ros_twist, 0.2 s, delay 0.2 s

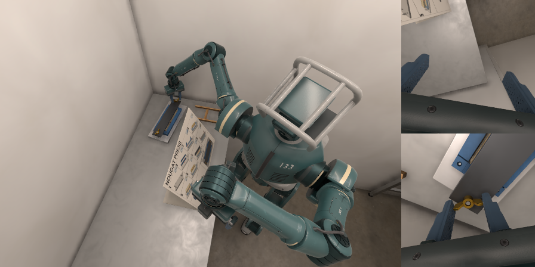R -28 -686 82, -1 0 -100, 94 -35 -1, 41. L 415 -28 455, 0 0 -100, 0 100 0, 110. Base. Camera 549 47 1073, -41 -37 -83, -67 74 0

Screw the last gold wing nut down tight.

right_twist: {linear: {x: 0.000, y: 0.000, z: 0.000}, angular: {x: 0.00, y: 0.00, z: -0.17}}
right_gripper: {position: 0.031}
left_twist: {linear: {x: 0.000, y: 0.000, z: 0.000}, angular: {x: 0.00, y: 0.00, z: 0.00}}
left_gripper: {position: 0.110}
cmd_vel: {linear: {x: 0.000, y: 0.000}, angular: {z: 0.00}}
